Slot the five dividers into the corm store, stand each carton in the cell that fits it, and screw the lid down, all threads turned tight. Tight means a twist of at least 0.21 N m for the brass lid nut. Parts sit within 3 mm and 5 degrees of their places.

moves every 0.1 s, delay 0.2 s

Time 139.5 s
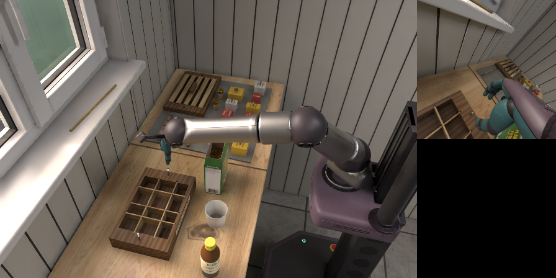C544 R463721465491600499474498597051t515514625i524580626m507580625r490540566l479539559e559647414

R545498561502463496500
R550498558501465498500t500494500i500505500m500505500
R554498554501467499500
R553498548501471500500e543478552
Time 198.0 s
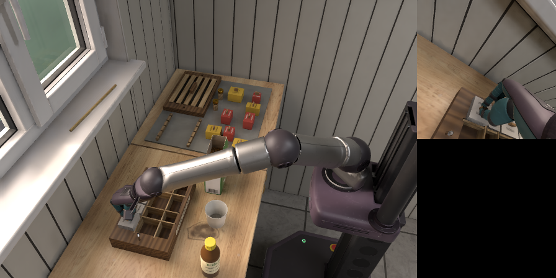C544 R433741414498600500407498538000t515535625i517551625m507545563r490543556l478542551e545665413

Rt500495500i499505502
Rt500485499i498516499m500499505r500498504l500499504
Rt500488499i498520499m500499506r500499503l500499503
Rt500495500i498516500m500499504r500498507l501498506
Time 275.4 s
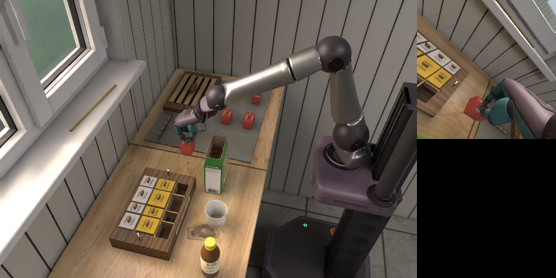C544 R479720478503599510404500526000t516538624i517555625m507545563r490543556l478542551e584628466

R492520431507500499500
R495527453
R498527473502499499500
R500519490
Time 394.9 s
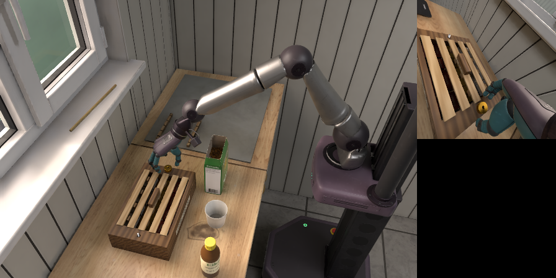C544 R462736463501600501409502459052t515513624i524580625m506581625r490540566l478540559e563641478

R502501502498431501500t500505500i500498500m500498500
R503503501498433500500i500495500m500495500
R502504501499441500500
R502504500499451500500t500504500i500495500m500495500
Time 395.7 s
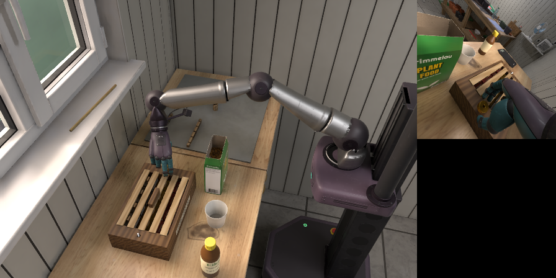C544 R462738463499600500516500401038t515520624i524573625m506573625r490540566l478540559e542673494

Rt500503500i500495500m500495500
Rt500503500i500495500m500495500
Rt500504500i500495500m500495500
R502499501i500495500m500495500
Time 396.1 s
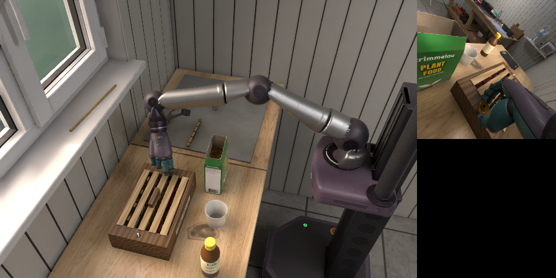C544 R462738463500600500518500402029t515523624i524567625m506567625r490540566l478540559e541676493

Rt500498500i500499500m500495500
Rt500500501i500499500m500499500
Rt500505499i499497499m500498499r500500499
Rt501511498i499494499m500496498r500500497l501500498
Rt501513497i499493498m500494497
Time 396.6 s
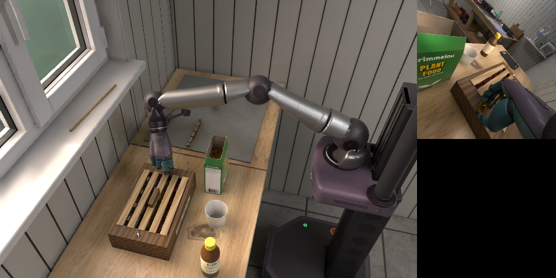C544 R462738463500600499518500402024t515524625i524564626m506563626r490540566l478540559e541676493

Rt501507498i499495498m500496498r500500497l501501497
Rr500500497
Rt501507498i499495498l500500498
Rt501508498r500500497l500500498
Rt501509498i499493498m500495498l500500498
Rt501510498r500501497l500501498
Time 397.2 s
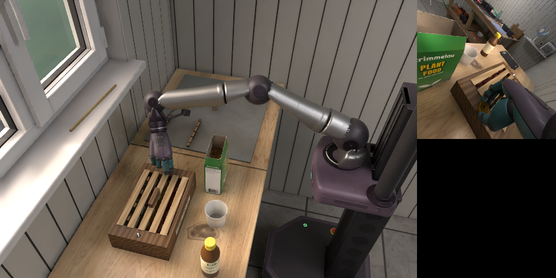C544 R462738463500600499518500402020t515527624i524563625m506563625r490540561l479540555e541676493

Rl500501498
R502499501500505500500r500501498l500501498
R502499501500513500500m500494498l500501498
R502499501500522500500r499501499
R502499501500529500500
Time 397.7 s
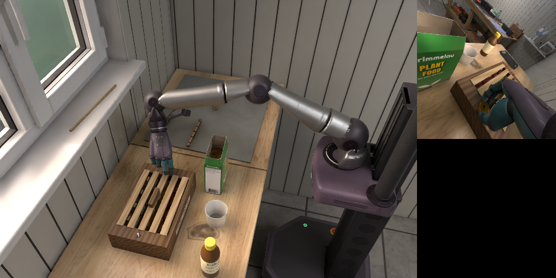C544 R462738463500600500515500401020t514528624i524563625m506563625r490541557l478541552e541675493

R501499502500534500500
R501499502500537500500t503510498r500501499
R501499502500540500500
R502499502500542500500
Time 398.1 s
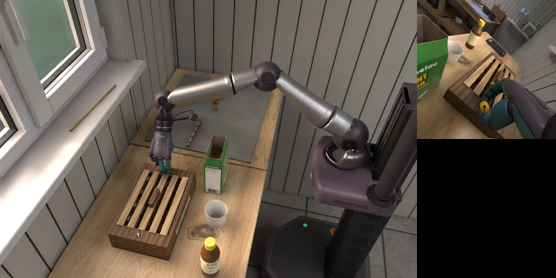C544 R462738463500600500483500401020t514528624i524563625m506563625r490542557l478542551e547666497

R502499502500543501500
R502499501500543501500
R501498501500543501500
R501498501500543500500
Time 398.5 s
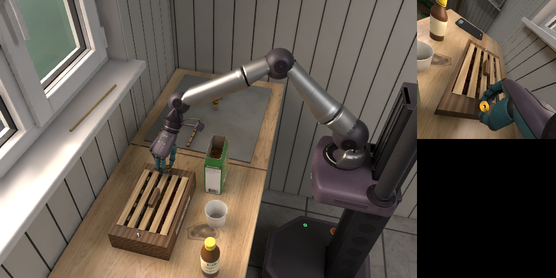C544 R462738463501600500445500417020t515528624i524563625m506563625r490543556l478542551e556653496

R501498501500541500500
R501498500501538500500
R502498500501534501500
R501499500501531501500
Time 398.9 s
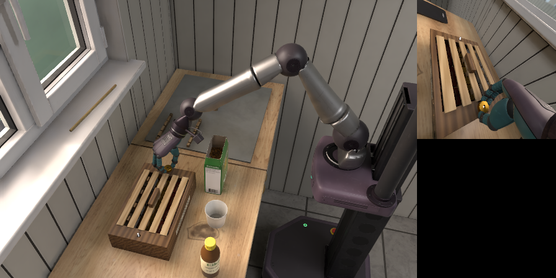C544 R462738464501600499409500458020t515528624i524563625m506562625r490543556l478542551e562644486

R501499500500528501500
R501498501500526500500
R502498501500524500500
R502499500500524500500t501509497i499494498m499496498
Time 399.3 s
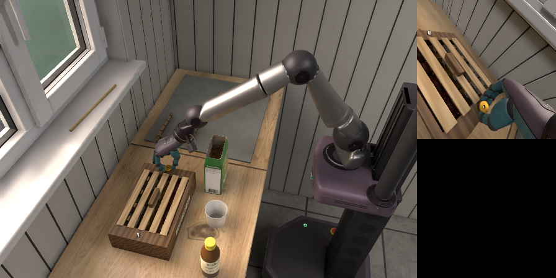C544 R462738464500600500401500488020t515528624i524563625m506562625r490543556l478542551e564640469

R502499500501525500500t501507498i499495499
R502499500501526500500t501508498
R501499500501528500500t501509498i499494498e502520443
R501499500500531500500t501510498i499493498
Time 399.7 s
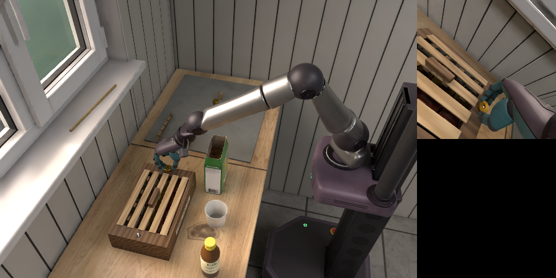C544 R462738464500600499402500520020t515528624i524563625m506562625r490543556l478542551e566641454

R501499500500535500500
R501499500500539500500
R502499500501541500500
R502500500501542500500
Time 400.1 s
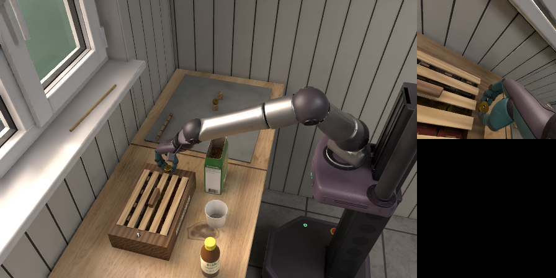C544 R462738464500600499413501549020t515528624i524563625m505562625r490543556l478542551e566648436

R502500500501543500500
R502500501500543500500
R502500501500543500500
R502500501500542500500
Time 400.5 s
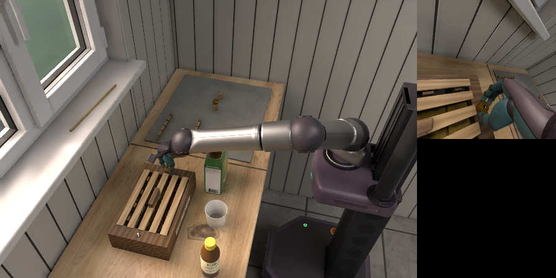C544 R462738463500600500451500587020t515528624i524563625m505562625r490543556l478542551e563661423

R502500501500540500500
R501500501500538499500
R501500501500535499500
R501500501500531499500
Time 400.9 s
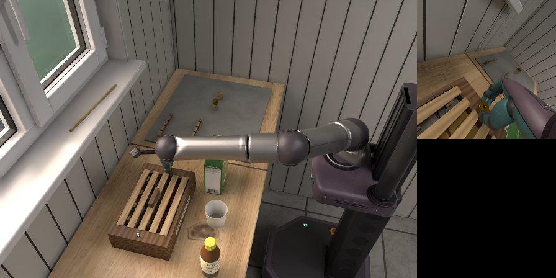C544 R462738463499600500492500600020t515528624i524563625m505562625r490543556l478542551e555673423

R501500501499524500500
R501500501499514500500
hold
hold
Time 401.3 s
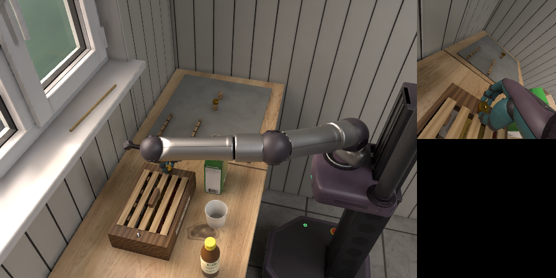C544 R462738463500600501531499595020t514528624i524563625m505562625r490543556l478542551e546682432

hold
R501498500t502507498i499495499m500497499
R501497500500498500500t501503500i500498500m500499500
R502496501500487500500t500499500i500501500m500501500
R502496501500472500500t500497500i500503500m500503500e525479470
